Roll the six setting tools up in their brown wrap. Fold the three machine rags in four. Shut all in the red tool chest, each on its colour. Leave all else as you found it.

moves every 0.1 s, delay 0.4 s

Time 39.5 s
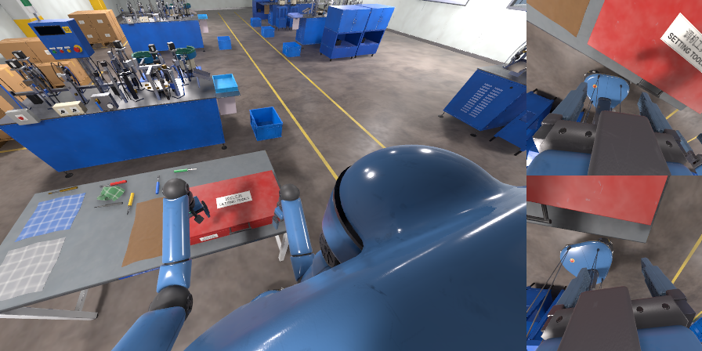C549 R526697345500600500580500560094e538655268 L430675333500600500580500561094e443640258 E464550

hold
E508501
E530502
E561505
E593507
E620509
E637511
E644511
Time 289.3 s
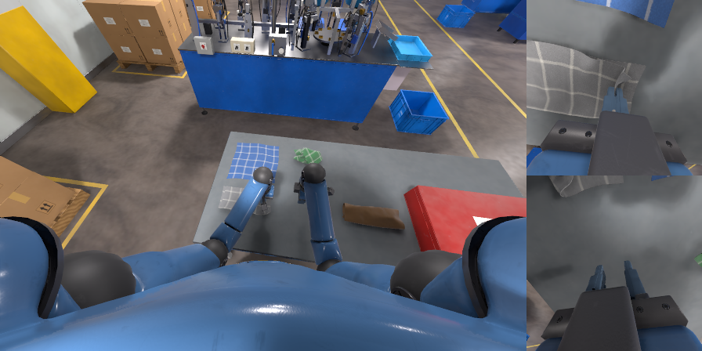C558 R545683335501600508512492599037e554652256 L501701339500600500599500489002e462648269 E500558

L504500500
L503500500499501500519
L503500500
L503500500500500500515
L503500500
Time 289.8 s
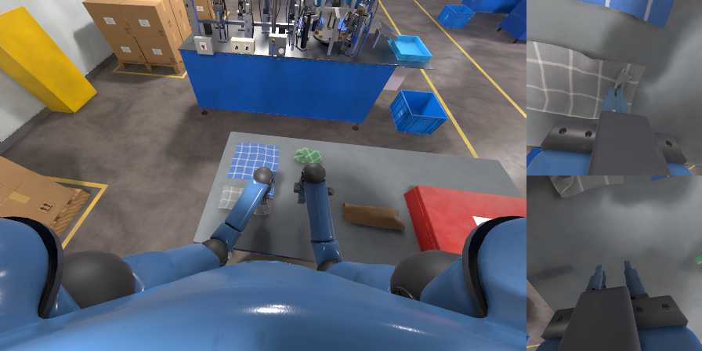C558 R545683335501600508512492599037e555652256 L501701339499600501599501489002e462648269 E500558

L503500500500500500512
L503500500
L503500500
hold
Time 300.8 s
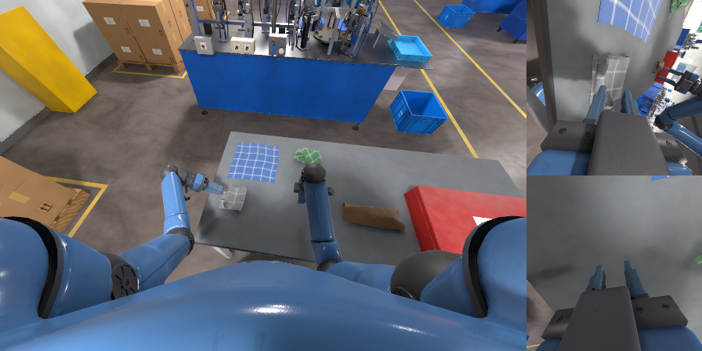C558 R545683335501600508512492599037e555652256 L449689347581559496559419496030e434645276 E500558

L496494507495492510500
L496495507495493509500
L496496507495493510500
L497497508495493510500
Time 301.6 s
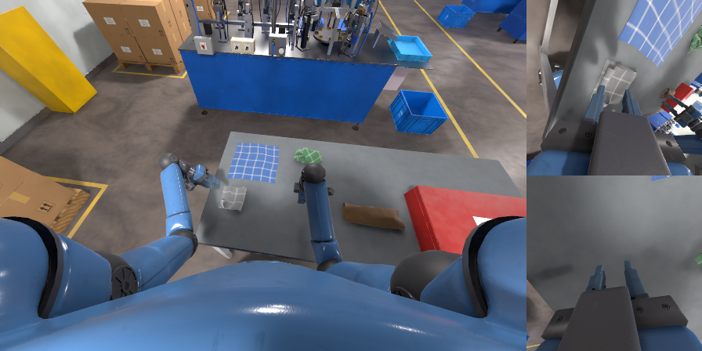C558 R545683335501600508512492599037e555652256 L445684352559580501578442523034e437646275 E500558

L500500502499498502500
hold
L500499500500500500497
hold
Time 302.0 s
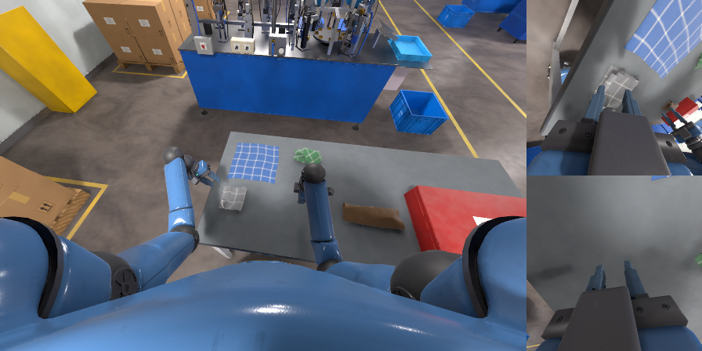C558 R545683335501600508512492599037e554652255 L444683355550586500582452532034e438645279 E500558

L500500500
hold
hold
hold
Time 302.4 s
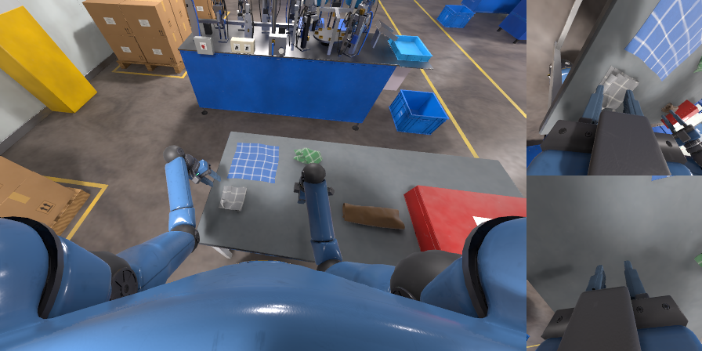C558 R545683335501600508512492599037e554652256 L444683355549587500582453533038e438645279 E500558

hold
R497496508501500500500 L502495506499496502500
R493492518503500500500 L505491512499492504500
R491488525504500500500 L506488517498489505500
R489486528503500500500 L508486521497487506500
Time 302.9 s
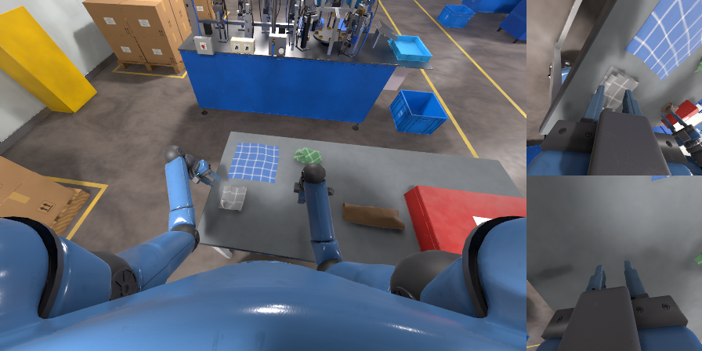C558 R545683335501600508512492599037e554652256 L444683355549587500582453533035e438645279 E500558

R489485528503500499500 L508485523498486506500
R490485528503500499500 L508485523498486506500
R489485528502500500500 L507483523498486506500
R488485529502500500500 L507484522497486507500
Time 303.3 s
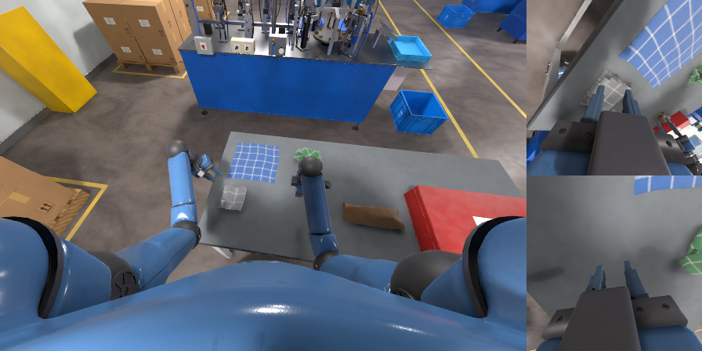C558 R542679343501599513512487598037e553651261 L446679361544590504579460545035e439644282 E500558

R488486529 L508485521497486507500
R488486529 L508486521498486506500
R487486528 L507486521498486506500
R487486526500500500500 L507487521497486506500
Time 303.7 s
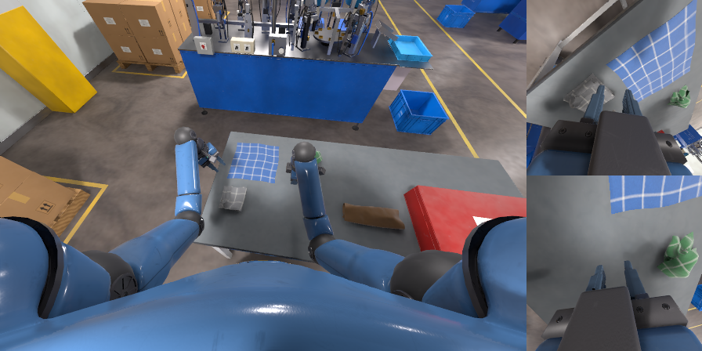C558 R536673356502599516512484598037e550647274 L449672372533594509571469563035e441640289 E500558

R487486526499500500500 L508487520497485505500
R487486526497500500500 L508488519497485505500
R487487526496500500500 L508488520497486505500
R487487526496500501500 L509488521496486504500
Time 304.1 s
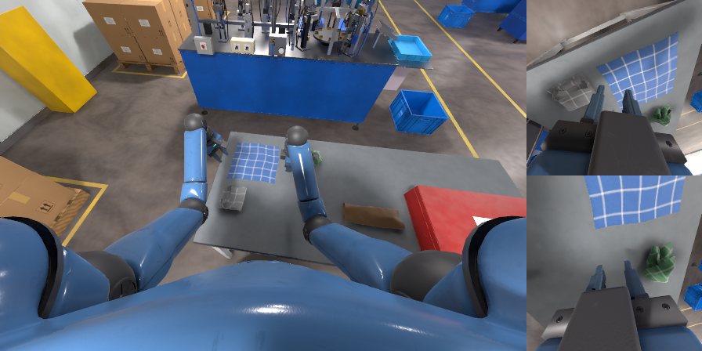C558 R531667369502599516512484598037e546642286 L453666381522597510558479579035e444635298 E500558

R487488526497500501500 L509488520496485504500
R488489525497500501500 L509488519497486505500
R490490522497500501500 L508489518497487505500
R492490519498500500500 L508490516498488504500
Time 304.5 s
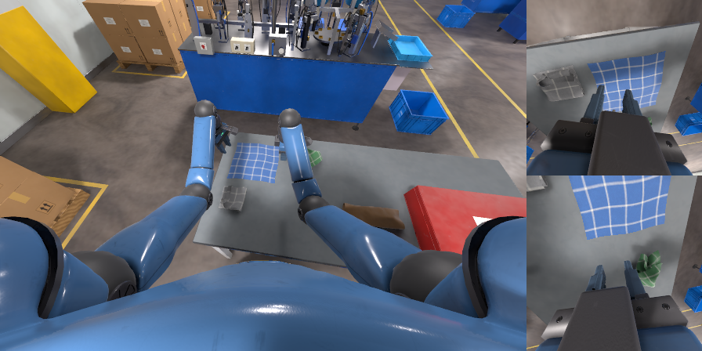C558 R525661381503599511512489599037e542633300 L456661390512599509540487591035e448627307 E500558

R493493514498500500500 L505492512499491503500
R494495510 L503494509499494502500
R497497505 L502497505499497501500
R499498501500500500500
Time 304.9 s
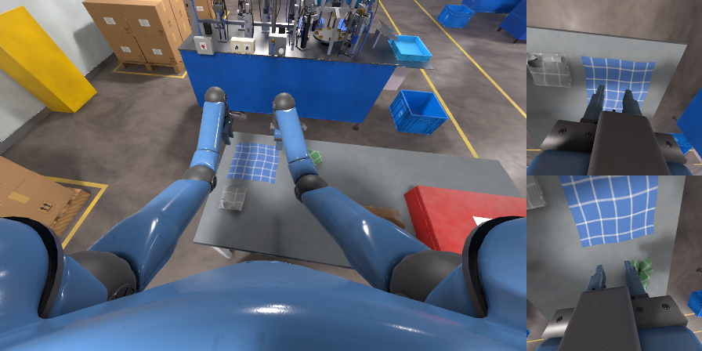C558 R520657391501600506512494599037e538620312 L460656398503600504520495598035e453616317 E500558

hold
hold
hold
R500504500e501504500 L500503500e500504500
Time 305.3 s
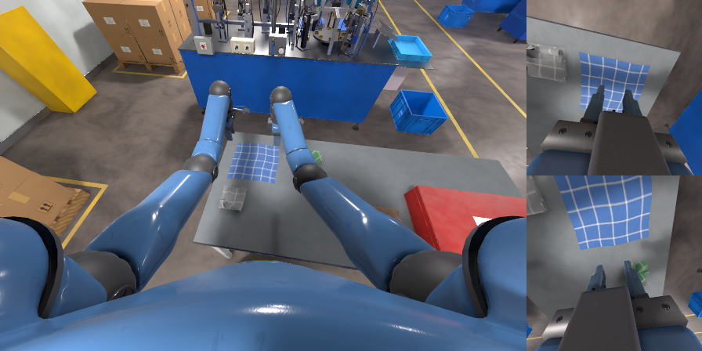C558 R518655395501600504512496599037e537614317 L461654402501600503512497599035e455609322 E500558

R500510500e501510500 L500509500e500510500
R500516500e500517500 L500516499e500517500
R500521500e501521500 L500522500e500521499
R500526500e501523499 L500526500e500522499
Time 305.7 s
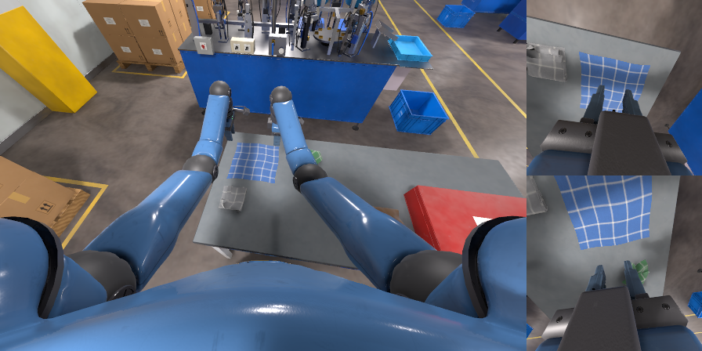C558 R518655395501600504512496599037e537613317 L461654402501600503512497599035e455609322 E500558

R500525500e501522499 L500524500e500521499
R500520500e501521500 L500521499e500521500
R500520499e500521500 L500520499e500521500
R500520499e500521500 L500520499e500520500
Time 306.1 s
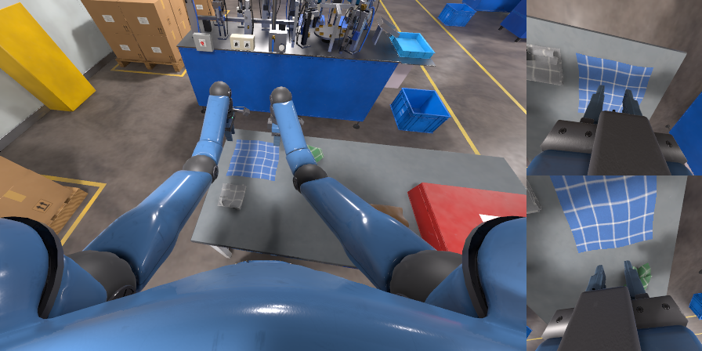C558 R518656395501600504512496599037e537612317 L461655402501600503512497599035e455608322 E500558

R500519500e500520500 L500519500e500520500
R500519500e500520500 L500519500e500520500
R500519500e500520500 L500519500e500520500
R500520500e500520500 L500520500e500520500
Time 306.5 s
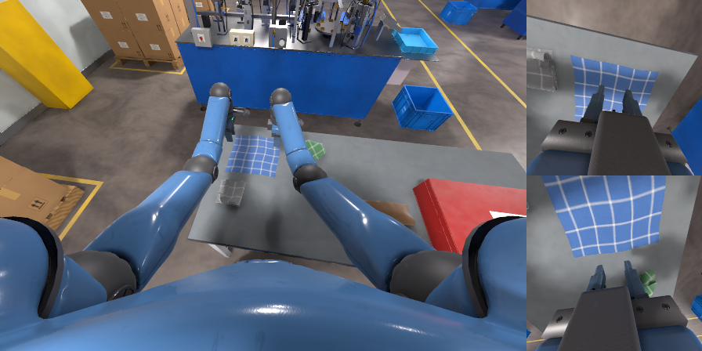C558 R518657395502600504512496599037e537613317 L461656402501600503512497599035e455608321 E500558

R500519500e500520500 L500519500e500520500
R500516499e500520500 L500515500e500520500
R500510499e500516501 L500509499e500516500
R500503500 L500503499
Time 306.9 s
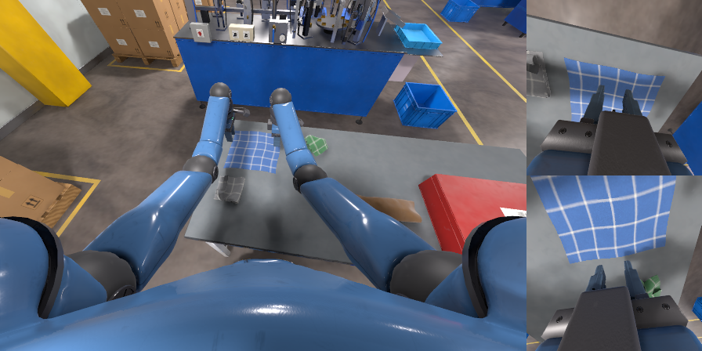C558 R518657395502600504512496599037e537613317 L461656402501600503512497599035e455608321 E500558

hold
hold
hold
hold
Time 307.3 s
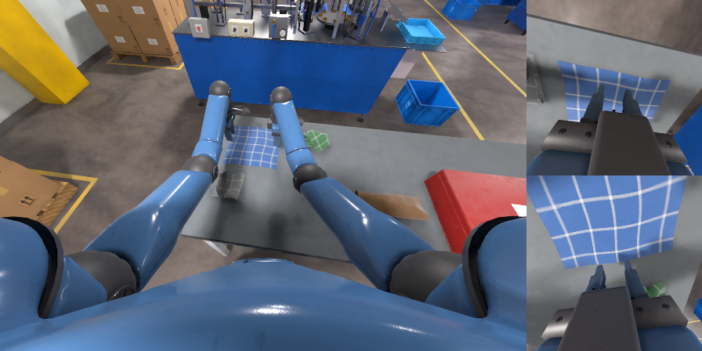C558 R518655395501600504512496599037e537613317 L461654402501600503512497599035e455608321 E500558

R500504501 L501505502
R500508503499500501500 L502509504499500500500
R500511505498500501500 L502511505
R500513505498500501500 L502513505499499501500
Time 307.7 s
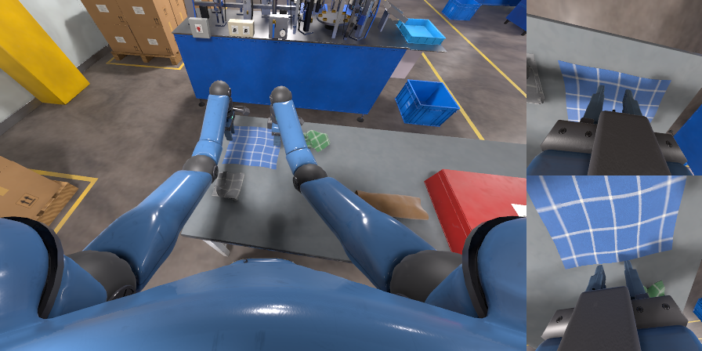C558 R518655395501600504512496599037e537613318 L461654402501600503512497599035e455609322 E500558

R500515503498500501500 L501516503
R500515502 L500516502499500500500
R500513501 L499515501
R500512500500500500500 L500512500
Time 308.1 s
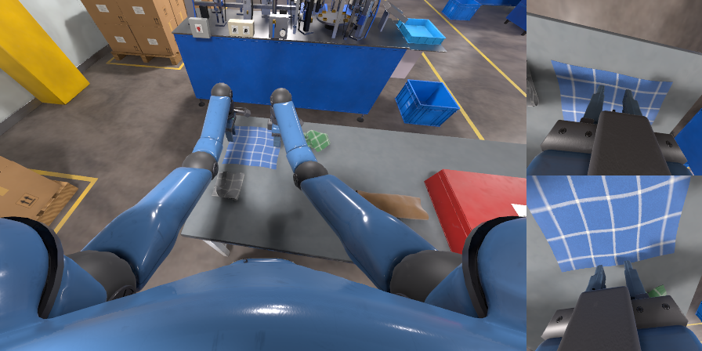C558 R518659397501600502512498599037e537612319 L462658404500600502512498599035e455606323 E500558

R500511499 L500509500
R500507499 L500507500
R500504499 L500503500
hold
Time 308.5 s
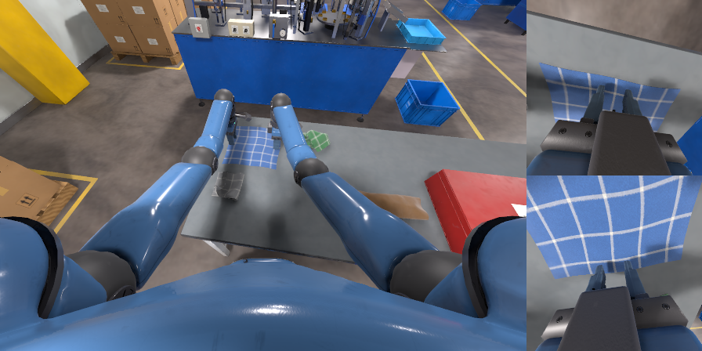C558 R518665397500600500512500599037e537610320 L462666404500600500512500599035e455603325 E500558

hold
R500499500
L500500500
R500501500 L500501500
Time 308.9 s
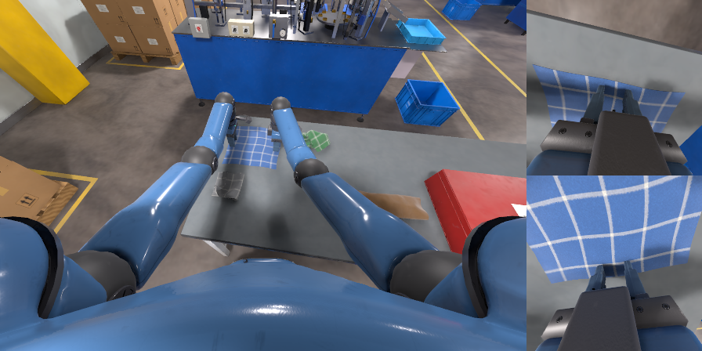C558 R518668397500600500512500599037e537610320 L462668404500600500512500599035e455603325 E500558

R500502500 L500502500
R500503500 L500503500
R500503500 L500503499
R500503499 L500503499
R500504499 L500504499
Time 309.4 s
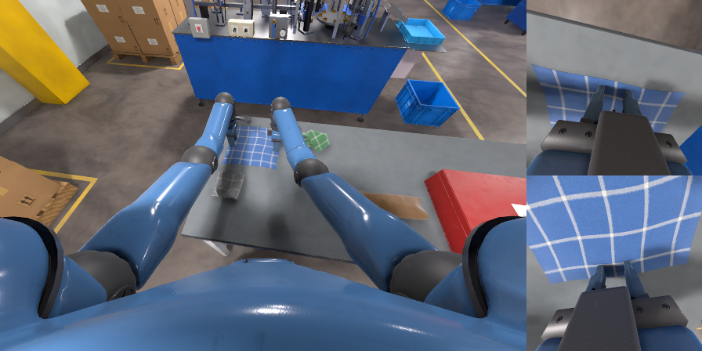C558 R518669397500600500512500599037e537610320 L462668405500600500512500599035e455602325 E500558

hold
hold
L500504500
R500504500500500500495 L500505500499500500496
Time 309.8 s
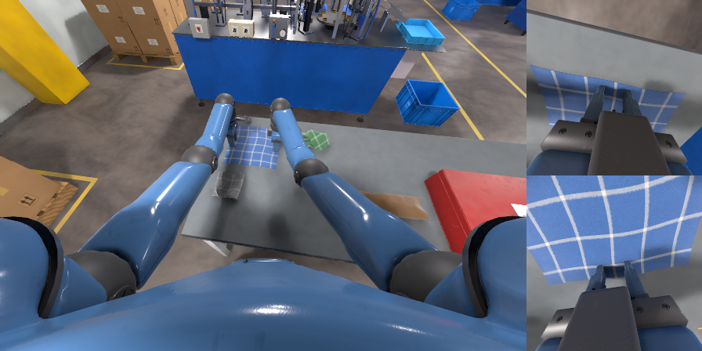C558 R518669398500600501512499599037e537610320 L462669405500600501512499599035e455602326 E500558

hold
L500504499
hold
R500505500
hold
